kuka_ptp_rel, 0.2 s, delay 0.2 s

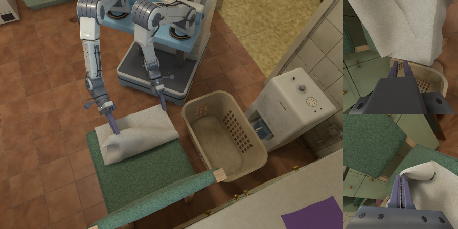R joints -15 58 91 -47 -42 -96, 891 101 640, 62 67 -41, 14 -61 -78, 2. L joints -14 49 140 -130 47 101, 646 238 541, 47 47 -75, -53 -53 -66, 16. Torso joints 429. Camera 1167 431 1606, -42 -12 -90, -36 93 4

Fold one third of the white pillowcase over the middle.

R: GRIP(0.0)
